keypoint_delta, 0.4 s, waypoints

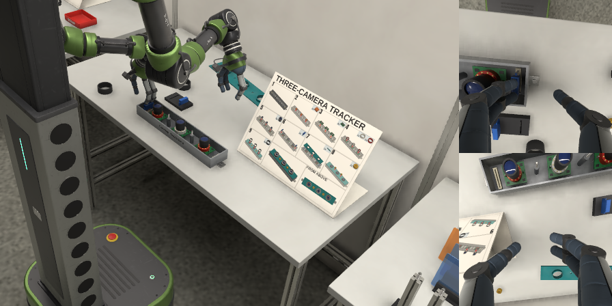R 81 951 1494, 0 100 0, -65 0 76, 46, tips 0 -32 146, 12 31 147, -12 31 147. L -241 1063 1605, 1 100 0, -71 0 71, 57, tips 0 38 146, 12 -36 147, -12 -36 147. Base. Camera 1123, 5 63 77, 100 -8 0

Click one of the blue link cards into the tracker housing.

R500500500503500497497500503t500500499i500500499m500500500 L500510500497500503503500496t500500500i500500500m500499500 B500500500
